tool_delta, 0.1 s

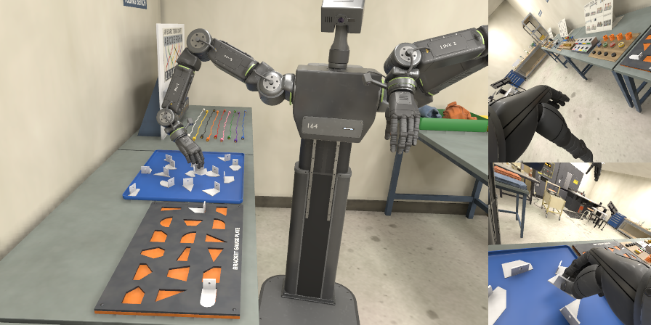R -146 486 1256, 28 95 14, 61 -6 -79, 0, tips 13 34 104, 20 45 105, 5 44 105, -8 35 48, -18 34 43. L 356 247 830, 0 100 0, 18 0 98, 81, tips 13 10 103, 18 -89 104, 3 -90 105, -11 -90 102, -24 -88 86. Base. Camera 571, 1 35 94, 100 -4 0

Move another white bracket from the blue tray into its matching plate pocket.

R458561490489498523500t501512495i499494498m500493497r500500500l500500500 L500500500500500500500 B500500500
